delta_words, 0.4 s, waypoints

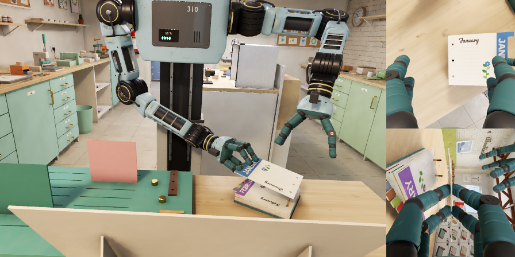R 188 352 711, 74 11 -66, 9 -99 -5, 0, tips 18 -5 130, 19 7 131, -19 7 130, -19 -4 131. L 306 261 636, -23 91 -36, -84 0 54, 112, tips 18 66 131, 19 -66 131, -19 -66 131, -19 66 131. Base. Camera 441, 1 33 94, 100 -4 0

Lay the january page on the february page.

R down 3 near 1 tipaway 0t500520488i500468477m500469478r500532477 L right 0t500500500i500500500m500500500r500500500 B500500500
